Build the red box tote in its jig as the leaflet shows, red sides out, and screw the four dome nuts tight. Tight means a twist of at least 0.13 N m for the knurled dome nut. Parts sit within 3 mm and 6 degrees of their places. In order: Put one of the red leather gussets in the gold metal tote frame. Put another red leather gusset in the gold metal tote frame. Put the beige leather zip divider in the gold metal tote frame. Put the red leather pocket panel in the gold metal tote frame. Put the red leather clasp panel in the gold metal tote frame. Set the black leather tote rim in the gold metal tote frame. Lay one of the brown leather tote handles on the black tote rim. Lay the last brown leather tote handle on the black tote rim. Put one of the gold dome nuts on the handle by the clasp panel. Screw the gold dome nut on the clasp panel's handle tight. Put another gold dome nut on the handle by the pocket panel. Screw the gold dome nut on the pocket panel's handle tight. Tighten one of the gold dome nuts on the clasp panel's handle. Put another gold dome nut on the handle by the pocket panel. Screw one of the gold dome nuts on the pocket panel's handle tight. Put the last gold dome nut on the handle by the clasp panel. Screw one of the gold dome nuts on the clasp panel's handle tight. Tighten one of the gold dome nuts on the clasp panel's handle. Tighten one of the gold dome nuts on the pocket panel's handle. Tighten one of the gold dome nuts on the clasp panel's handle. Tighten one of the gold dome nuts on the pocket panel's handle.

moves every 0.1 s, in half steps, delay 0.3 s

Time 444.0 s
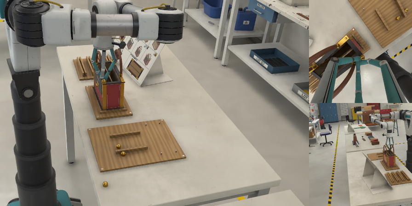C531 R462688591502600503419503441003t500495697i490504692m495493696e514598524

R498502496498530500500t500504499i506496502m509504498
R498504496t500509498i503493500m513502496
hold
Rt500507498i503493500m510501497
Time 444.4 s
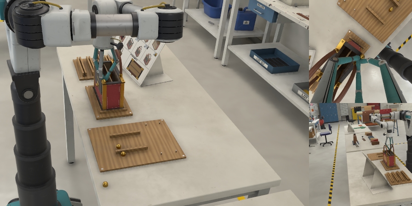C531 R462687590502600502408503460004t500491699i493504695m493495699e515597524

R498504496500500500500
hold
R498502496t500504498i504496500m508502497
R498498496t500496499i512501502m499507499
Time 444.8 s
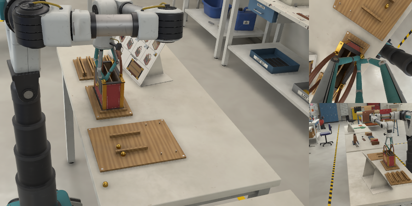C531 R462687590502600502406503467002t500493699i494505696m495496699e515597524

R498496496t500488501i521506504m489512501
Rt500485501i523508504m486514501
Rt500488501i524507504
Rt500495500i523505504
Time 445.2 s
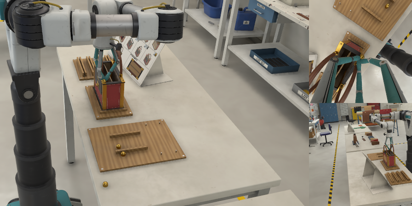C531 R462687590502600502406503467003t500491698i496507695m494498698e515597523

Ri508499501
Ri500497500
hold
hold
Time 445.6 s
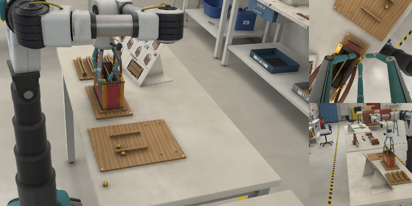C531 R462687589502600502406503467035t500477699i522515700m481511699e515597523

hold
R496500502500470500500
R496500500500442500500i499500500
R496502500500418500500
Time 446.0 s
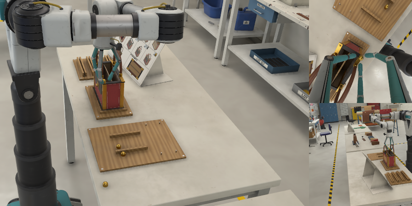C531 R462687589502600502406503467033t500477699i520512699m480511699e515597523

R496502500500410498500
R496504500500408498500
R496504500500406498500
R496502500500406500500e500494498
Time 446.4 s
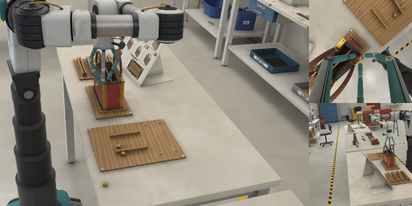C531 R462687590501600502420503440033t500477699i520512699m480511699e515597524

R496502500500412500500
R496500502500436500500
hold
R498498502500486500500
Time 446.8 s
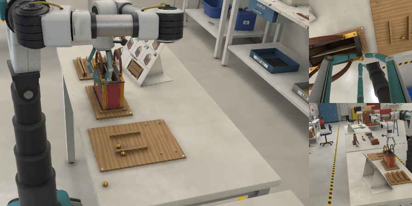C531 R463688591501600503460503408033t500477699i520512699m480511699e514597524

hold
Rt500501500
hold
R496500500500508500500
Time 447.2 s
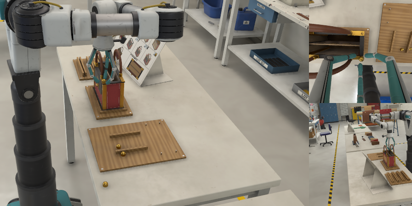C531 R463688592500600503481503402033t500477699i520512699m480511699e514596524

R498500498500520500500
R498502496500526500500
hold
hold
hold
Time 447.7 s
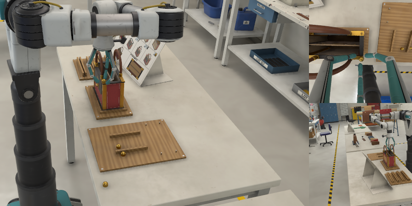C531 R463688592500600503478503403032t500478699i520512699m480511699e514596524

hold
Rt500503500i498498500m502499500
Rt500505500i496497500m504498500
Rm504498500
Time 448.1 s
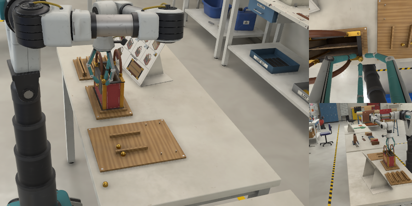C531 R463688591500600503470503405032t500478699i520512699m480511699e515597523

Rt500505500i496498500m504498500
Rt500505500i496498500m504498500
Rt500501500i496498500m504498500
Ri496498500m504498500
Ri499500500m504498500
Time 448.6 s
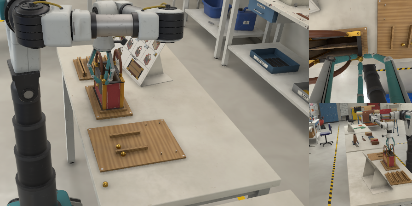C531 R463688591500600503470503405023t500482700i515509699m484509699e515597523

Rm501500500
Rt500506498i494497498m505498498
Rt500510497i489493496m510495496
Rt500512496i487492495m512493495
hold
Rt500509497m512493495
Ri490493496
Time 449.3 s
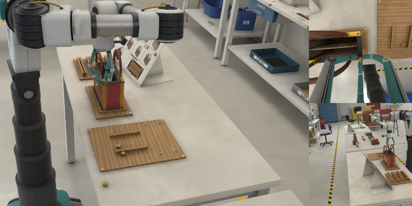C531 R463688591500600503470503405016t500483699i512507699m489507699e515597523

hold
hold
hold
hold
hold
Rt500510497i487492494m516491493
Rt500511497m517491493
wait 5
R496498502500510500500
R496498502500520500500
R496496502500528500500
R496496502500532500500
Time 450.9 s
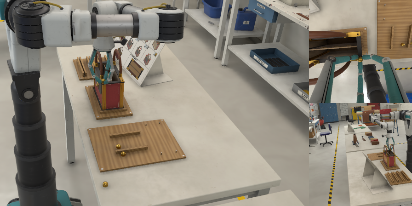C531 R463688591500600503469503405014t500485699i510506699m488506699e515597523

R496496502500534500500
R498496502500532500500t500508497i485494494m517489492
R498496502500522500500
Rt500504499i488498496m511491495
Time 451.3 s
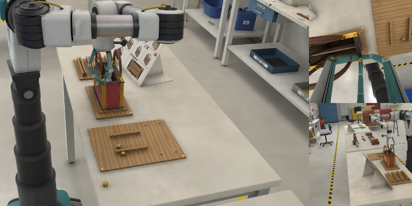C531 R463688590500600503455503411013t500487698i511505699m489507699e515597523

Ri488499496m510491495
Rm511490495
hold
hold
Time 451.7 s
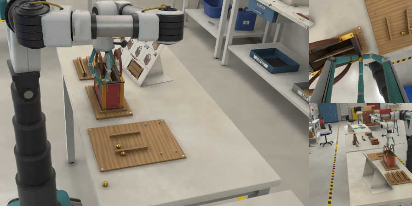C531 R463688590501600503445503417013t500486698i512505699m490508699e515598523

Rt500506498i485499495m512489494
Rm513488494
Rt500507498i484498495m514488493
Rt500509497i482497493m516487492
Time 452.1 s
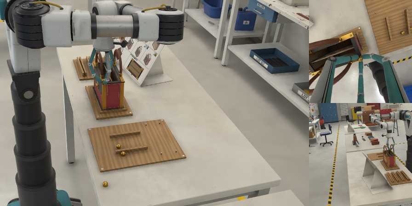C531 R463688590501600503445503417013t500486699i511505699m490507699e515598523

Rt500510497i480496493m517486492
Rt500511496i479495492m518485491
hold
Ri479495492m517486491
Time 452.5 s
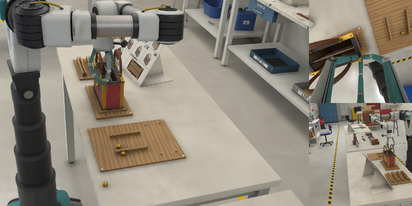C531 R463688590501600503445503417012t500487698i511506699m490507699e515598523

Rt500510497
hold
Rt500507498i483496494m516488493
Rt500505499i487497496m513490494
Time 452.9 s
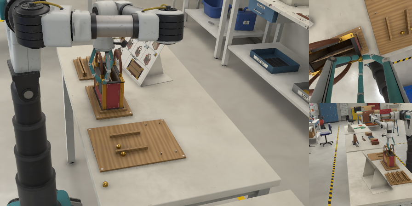C531 R463688590501600503445503417012t500487698i510506699m489507699e515598523

R496498502500524500500m514490494
R496498502500566500500t500507498i485496495m518488492e500496498
R496498502500582500500t500509497i482495493m519487491
R498498502500564500500t500510496i480494492m521486490
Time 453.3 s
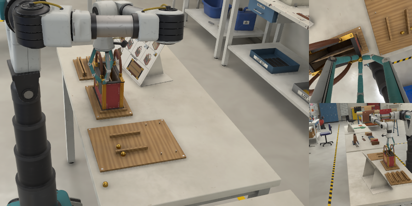C531 R463688590501600503445503417013t500487699i509507699m488506699e515598523

hold
Rm519486491
Rt500509497
hold
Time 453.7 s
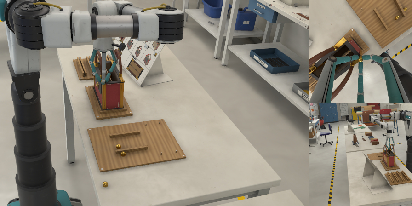C531 R462688589502600503419503442012t500487698i509507699m489507699e515597523

R496496502498508500500
R496496502498544500500
R496498502500580500500
R496498502500576500500
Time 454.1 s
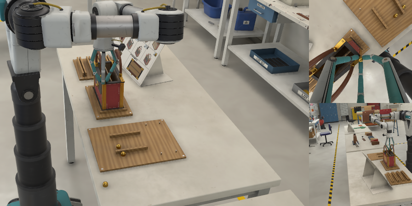C531 R462688589502600503417503444012t500488698i509507699m489507699e515597523

R498498502500550498500
Ri479497492m517482490
hold
Rt500508498i478499493m515480491
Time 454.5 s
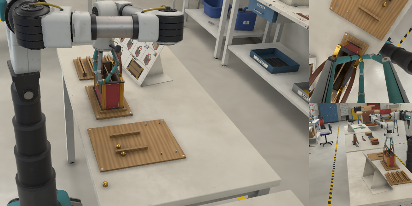C531 R461688588502600502403502476012t500487698i511505699m491510699e515598523

R498498500500500500500
Rt500504499i489499497m507490496
Rt500499500i509499502m495503502
Rt500498500i512501503m494505502
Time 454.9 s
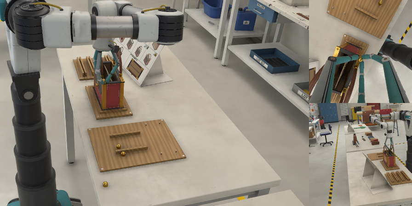C531 R461688588503600501402503481010t500488698i509506698m493509698e515598524

Rt500496500i512501502m492505502
Rt500495500i508500500m492504501
Rt500495500i506501500m491503501
Ri504501500m490502502
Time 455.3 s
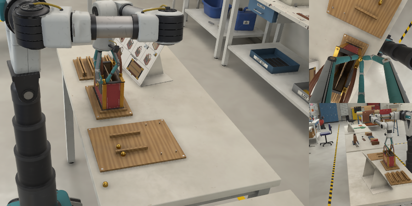C531 R461688588502600501402503481013t500485699i511509699m493509698e515598523

Rt500498501m495500501
hold
Rm500499500
hold
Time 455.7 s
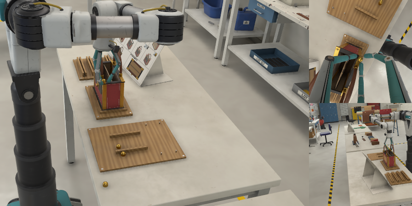C531 R462688588502600501402503481028t500480699i518510699m483512699e515598523

Rm500499500
hold
Rt500499500
R498498502500492500500
R498498502500456500500
R496496502500412500500
R496496500500378500500
R496496500500362500500e500488498
R496498502500358498500
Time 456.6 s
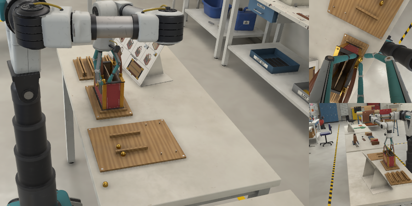C531 R462688588502600501403503475030t500478700i518510699m482511699e515598523

R498498502500364498500
R498498502500402500500
R498498502500444500500
hold
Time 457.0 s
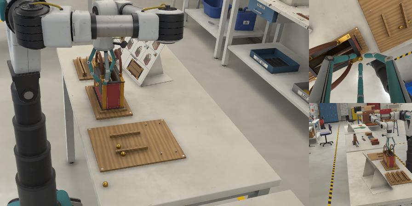C531 R463688590501600502443502418030t500478700i518510699m482511699e515597524

R496498500
Rt500501500
hold
hold
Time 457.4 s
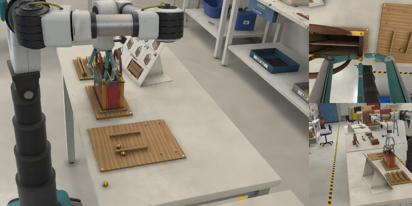C531 R463688592500600503482503402030t500478700i518510699m482511699e514596524

R494498502
hold
hold
hold
hold
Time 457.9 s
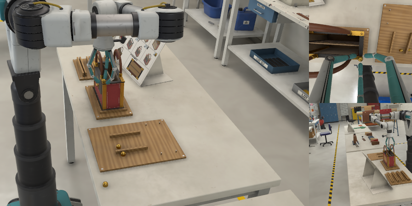C531 R463688592500600503483503402030t500478700i518510699m482511699e514596524

Rt500506500i496498500m504497500
hold
Ri496498500m504498500
R496498500t500507499i496498500m504498500
Rt500507499i496498500m504498500
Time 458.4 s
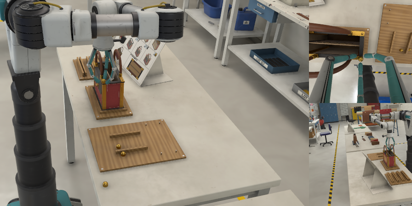C531 R463688592500600503483503402026t500480700i516509699m483509699e514596524

Rt500507499i496498500m501500500
Rt500507499i496498500m500500499
Rt500507499i496498500
Rt500506500i496497500
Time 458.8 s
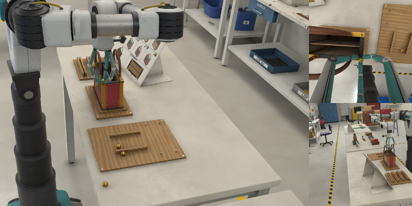C531 R463688592500600503483503402017t500485700i512507699m486508700e514596524

Rt500506500i496497500
Rt500502499i498499499m502499500
R496498500t500506497i494496497m508496498
Rt500510495i489493494m513493495
Ri488494495m513493495
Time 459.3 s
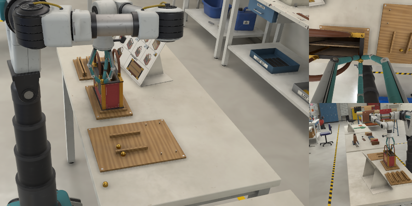C531 R463688592500600503483503402012t500490701i508505700m485509699e514596524

Rt500509497i490495496m511494496
Rt500509497i490495496m513493495
Ri490494496m511494496
hold
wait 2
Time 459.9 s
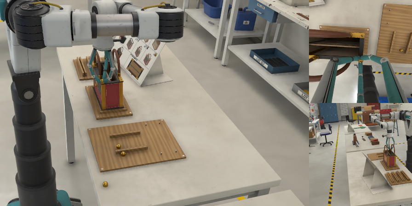C531 R463688592500600503483503402007t500493699i506503698m487507699e514596524

R496498500500544500500
R496498500500580500500
R496498500500580500500
Ri488497495m509492496
R496498502500520500500
Ri486500495m506489496e501494492
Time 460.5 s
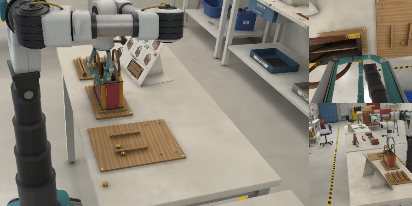C531 R463688591501600503459503409007t500493699i507501699m488509699e514597524

hold
Ri485501496m505488497
hold
R494498502500522500500i485502495m505487496
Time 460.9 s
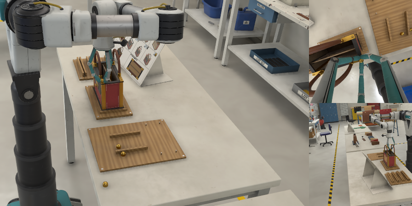C531 R463688591501600503446503416007t500493699i508501698m489510699e514597524

R494498502500564500500
R494498502500582500500
R494498502502564500500e503500492
Ri484502495m506487496
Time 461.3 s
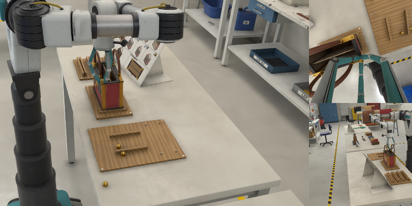C531 R463688590501600502442503419007t500493699i508501699m488509699e514597524

Ri488494495m512500497
Ri490492496m508503499
hold
Rt500504499i491494497m508501499
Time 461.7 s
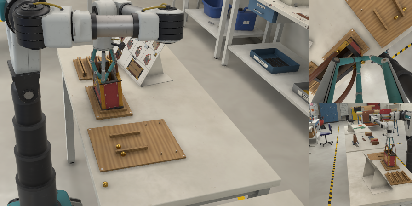C531 R462688589502600502419503442000t500498697i505506699m490498696e514597524

Ri491494496
R498498500t500499503i499499502m501504503
R498498500500506500500i498498501m502504502
R498498500500540500500t500500502m503503502
R496500500500578500500t500501500m506501500
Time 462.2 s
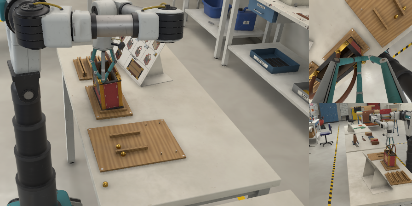C531 R462688590502600503418503442000t500498697i504503698m491500697e514597524

R496500500500578500500
Ri497500499m503501499
R494502502498522502500t500508497i491498496m507500497
Rt500512495i486495494m512498495
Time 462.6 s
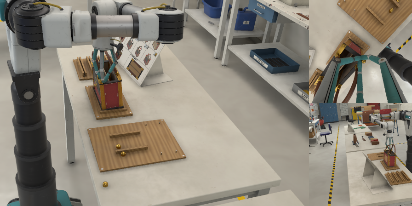C531 R462687589503600503407504463000t500495701i506501700m492501700e515597524

Rt500512495i485494494m513497495
hold
hold
Rt500505499
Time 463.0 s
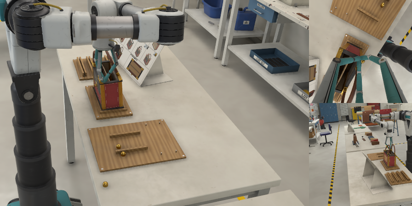C531 R462687587504600503403504476000t500497699i504501699m494497698e515598523

Ri487497495m511501497
hold
Rt500500501
Rt500497501i490502497m508501497
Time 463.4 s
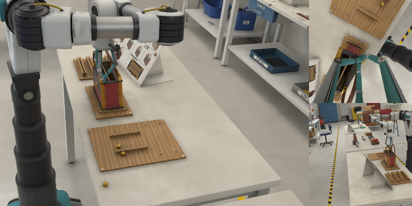C531 R462687588503600503403504477000t500505695i504496699m495496697e515598523

Rt500494503i497509502m505502499
R496508502490506499500i499510503m504502499
Rt500493503i499510502m504502498
Rt500492504i501510503m502503499
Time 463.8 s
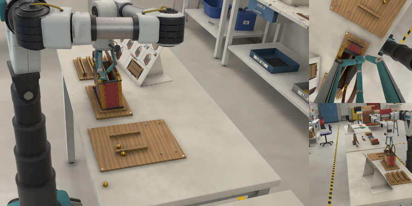C531 R461687589502600506403503476004t500508695i498488695m496498699e515598522

R496508504t500495503i497509501m505501498
Rt500499501i493507500m509499497
R495506508i489504497m509498497
Rt500503499i486500496m509498497
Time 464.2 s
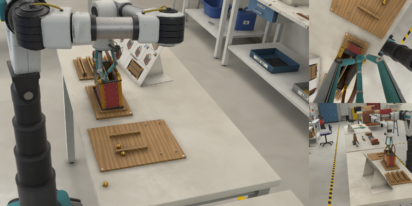C531 R462687588503600505403504476000t500503697i503490698m494500699e515598522

hold
Ri489501496
Rt500498501i491502497m508501498
Rt500496502i494504498m505503499
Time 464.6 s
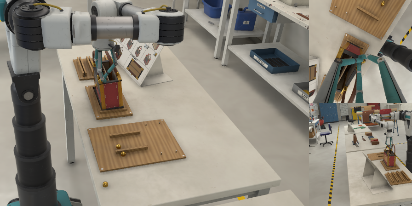C531 R462687588503600504403504477000t500505696i504495700m494498699e515598523

Rt500496502i492503498m506503498
Rt500497501i491502497m507502497
Rt500500501i488500496m510500496
Rt500504499i484498494m514497495
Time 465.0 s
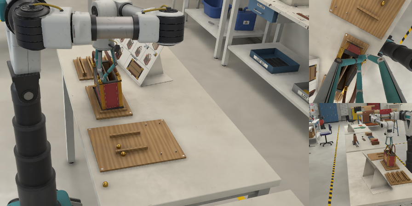C531 R462687588503600504403504477000t500505696i505496699m495498700e515598523

hold
Rt500501500i488500496m511499496
Rt500496502i492503498m507502498
Rt500492503i499509501m502503499
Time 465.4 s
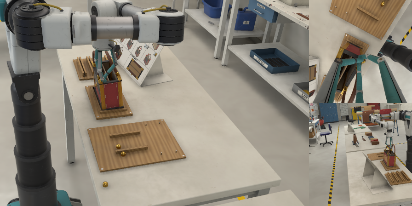C531 R462687588503600504403504477000t500506696i504495699m495497699e515598523

Rt500491504i502512503m500504500
Rt500493503i500511502m503503498
Rt500500501i491506499m511498495
Rt500505498i485500495m513496495
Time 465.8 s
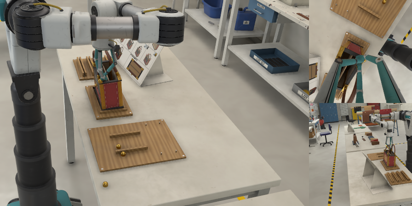C531 R461687589502600506403504476002t500506695i500489696m495498700e515598522

Rt500509498i481496494m515496495
Rt500505499i485497495m510498497
Rt500501500i487499496m507499497
Rt500501500i488500496m510499496
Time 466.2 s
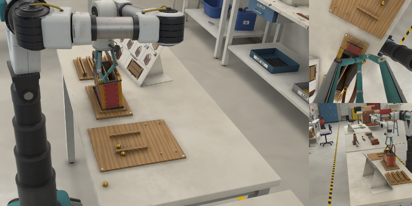C531 R461687588503600503403503477000t500503697i506497699m496498698e515598523

Rt500489504i504510503m499504501
hold
Rm499503501
Rt500491503i502510503m503501500
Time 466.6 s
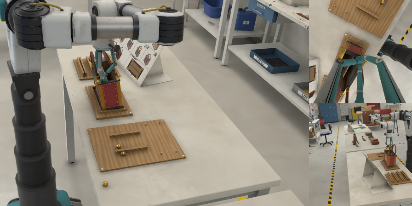C531 R461688589502600503402503478002t500509695i497491696m497499698e515598523

Ri501510503
Rm503501499
Rt500491503i503511503m501502499
hold
